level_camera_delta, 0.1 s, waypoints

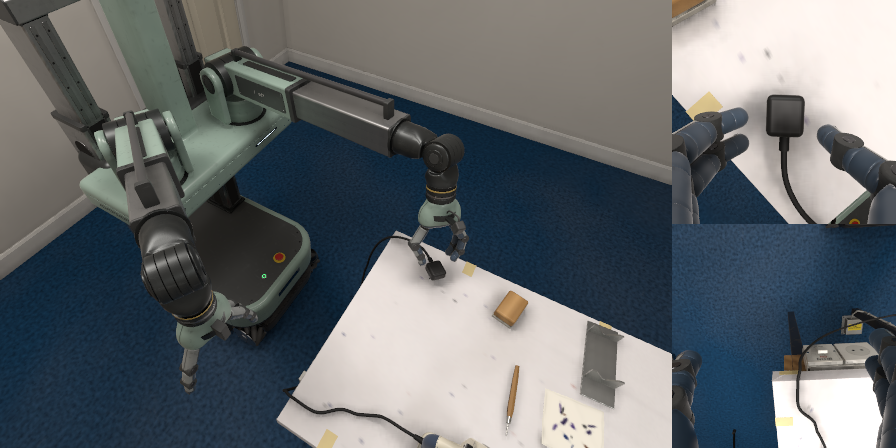R -197 651 250, 0 100 0, 51 0 86, 126, tips 0 -75 146, 12 74 147, -12 74 147. L 228 716 484, 9 94 -33, -97 0 -26, 53, tips 0 35 145, 12 -36 146, -12 -36 146. Camera 1524, 0 78 63, 100 0 0

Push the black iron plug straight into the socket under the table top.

R500500499 L501508497500499500497t500500500i500502500m500502500
